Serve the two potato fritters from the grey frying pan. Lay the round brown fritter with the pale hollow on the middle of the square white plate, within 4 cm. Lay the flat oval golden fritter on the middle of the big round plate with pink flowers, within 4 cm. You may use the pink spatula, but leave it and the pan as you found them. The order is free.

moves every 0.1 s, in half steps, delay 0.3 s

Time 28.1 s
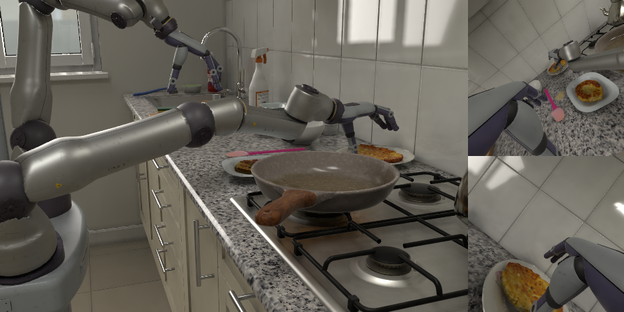C515 R591574558551583523576444534106t516490636i528613638m506613638r483613634 L475540565499600500404499472105t517512636i528385637m505384638r482384634

R496482497t500496498
R491468493t502499499i500500499m500501500
R484456486
R473450477499498504500t501500500
R461442460497498508500t499500500
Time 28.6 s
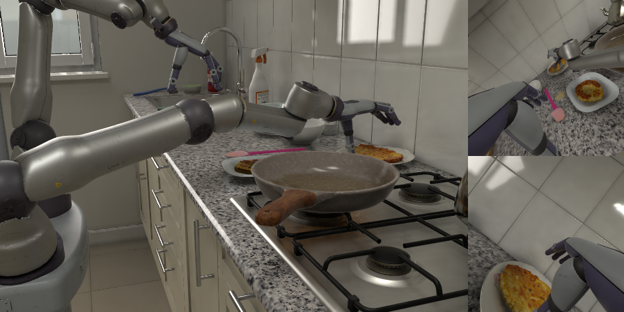C515 R590569557551583522576444533106t518483633i529620635m506621635r482621631 L475540565499600500404499472105t517512636i528385637m505384638r482384634

R450442452495500511500
R447442444495500511500t499500500
R450450450495500511500
R461464460497500508500
R475478475497500506500
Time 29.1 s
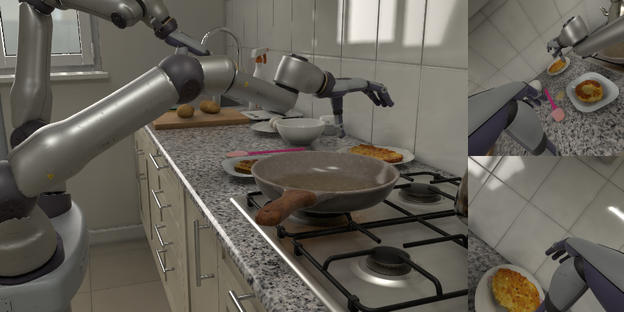C515 R580555547546586520579450535106t517483633i529620634m505621635r482621631 L475540565499600500404499472105t517512636i528385637m506384638r482384634

R488488487
R494496499
hold
hold
hold
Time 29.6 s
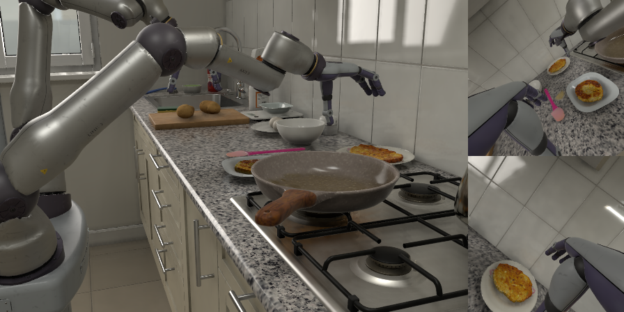C515 R573549541542589519581454536106t517483633i529620634m505621635r482621631 L475540565499600500404499472105t517512636i528385637m506384638r482384634

hold
hold
hold
hold
hold
